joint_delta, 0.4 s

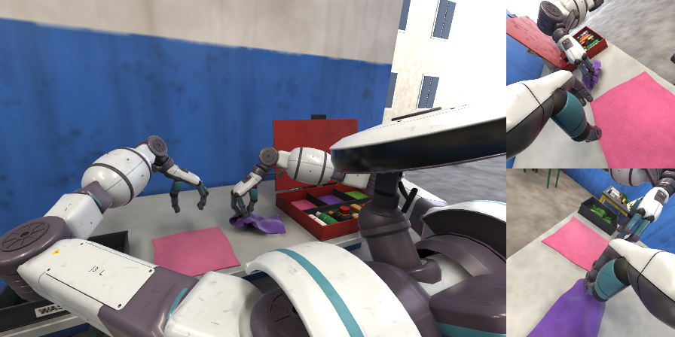R joints 124 35 -81 91 110 -68 -37, 766 3 910, 0 0 -100, -1 100 0, 0, tips 22 43 153, 30 54 152, 5 60 154. L joints 122 47 -71 82 115 -83 -53, 804 214 962, 0 0 -100, -1 100 0, 65, tips 21 -15 154, 30 -101 155, 6 -100 155. Torso joints 275. Base. Camera -59 343 1361, 87 -40 -28, -41 -91 2

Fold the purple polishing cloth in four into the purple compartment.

R489489483507476533517501t502523491i498489495m502492495 L500500500500500500500499t500501500i500499500m500500500 B500500500
